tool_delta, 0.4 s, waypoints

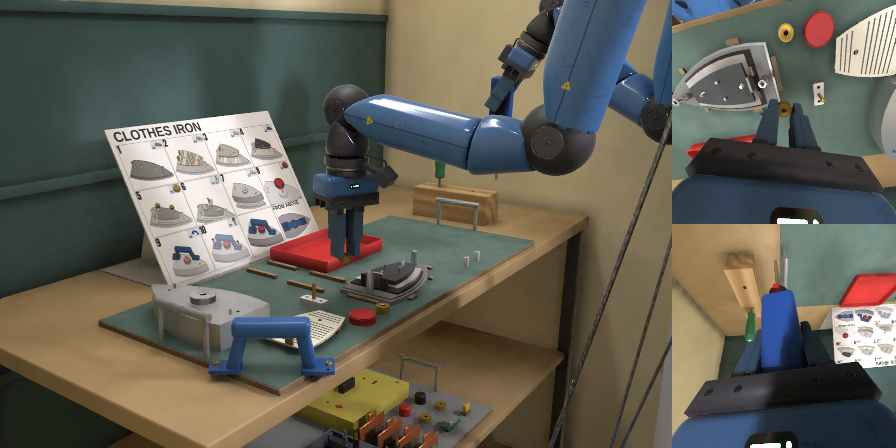R 340 138 1528, -45 86 22, -44 0 -90, 46. L 17 334 1106, 0 100 0, -85 0 -52, 19. Base. Camera 427, 0 26 97, 100 -1 0

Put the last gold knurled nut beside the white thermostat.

R500500499500500500490 L499515505501500601481 B500500500
